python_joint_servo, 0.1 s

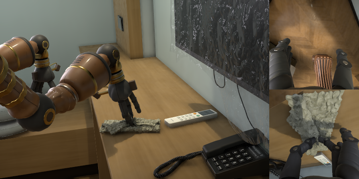R joints 35 -9 71 -20 -99 -28, 666 -201 30, 13 -20 -97, 88 48 2, 2, tips 0 -3 144, 23 78 145, 0 16 146, -23 78 145. L joints 48 0 51 0 -98 90, 699 237 27, 0 0 -100, 0 -100 0, 126, tips 0 76 145, 23 -74 147, 0 -74 147, -23 -74 147. Torso joints 698. Camera -264 -888 516, 78 55 -31, 56 -83 -7
right.servo_j([0.614, -0.165, 1.240, -0.350, -1.730, -0.492])
right.gripper.move(0.002)
right.move_thumb(0.000, -0.003, 0.144)
right.move_index(0.023, 0.078, 0.145)
right.move_middle(0.000, 0.016, 0.146)
right.move_ring(-0.023, 0.078, 0.145)
left.servo_j([0.831, 0.000, 0.884, 0.000, -1.715, 1.571])
left.gripper.move(0.126)
left.move_thumb(0.000, 0.076, 0.145)
left.move_index(0.023, -0.074, 0.147)
left.move_middle(0.000, -0.074, 0.147)
left.move_ring(-0.023, -0.074, 0.147)
torso.move(0.698)

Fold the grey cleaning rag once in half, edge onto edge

right.servo_j([0.636, -0.169, 1.200, -0.351, -1.713, -0.481])
right.gripper.move(0.000)
right.move_thumb(0.000, 0.022, 0.127)
right.move_index(0.023, 0.077, 0.145)
right.move_middle(0.000, -0.023, 0.122)
